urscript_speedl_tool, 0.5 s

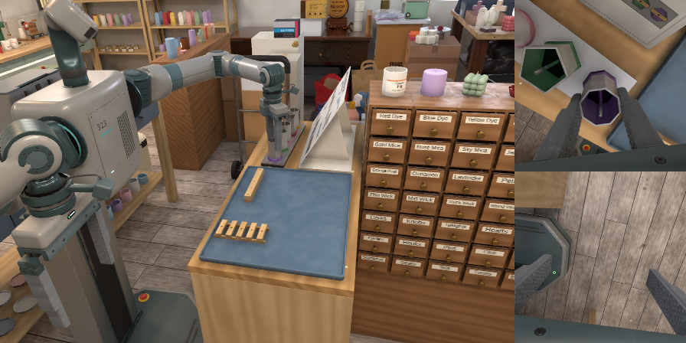R -318 477 466, 0 100 0, -18 0 -98, 128. L 29 636 1297, 0 100 0, 44 0 -90, 46. Camera 715, -3 50 86, 100 6 0

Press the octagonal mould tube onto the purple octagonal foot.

speedl(in_tool([0.001, -0.001, 0.000, 0.00, 0.00, 0.00]), a=5) # right
rq_move(0) # right
speedl(in_tool([-0.001, -0.001, -0.014, 0.00, 0.00, 0.00]), a=5) # left
rq_move(183) # left
